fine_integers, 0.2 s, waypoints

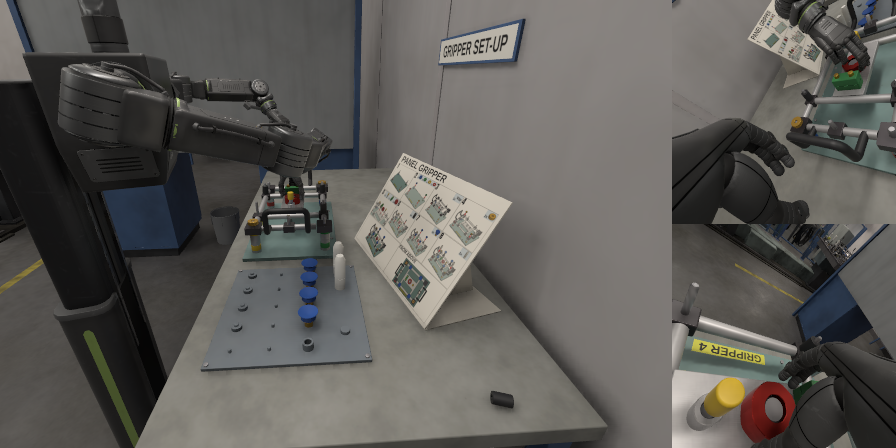R 415 201 113, 0 1 -100, -64 77 1, 63, tips 13 2 105, 20 77 106, 5 77 105, -9 34 55, -18 33 49. L 435 508 234, 0 0 -100, -64 77 0, 32, tips 12 -17 104, 20 -61 106, 5 -62 105, -8 -34 55, -18 -33 50. Base. Camera 239 -790 477, 28 86 -43, 95 -32 -1
41465,20143,11311,10734,-29517,-197,6256,1286,170,10453,1960,7690,10582,517,7684,10549,-859,3425,5495,-1830,3309,4864,43493,50781,23413,-10727,29523,-32,3222,1222,-1680,10405,1973,-6147,10565,540,-6176,10495,-801,-3387,5509,-1827,-3299,5007,0,0,0

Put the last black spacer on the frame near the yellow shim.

41655,19600,13824,10291,-29905,-381,6266,1295,117,10452,1964,7674,10583,513,7762,10548,-862,3433,5548,-1797,3314,4903,43489,50774,23422,-10728,29523,-40,3222,1222,-1680,10405,1973,-6147,10565,540,-6176,10495,-801,-3387,5509,-1827,-3299,5007,1,-8,2
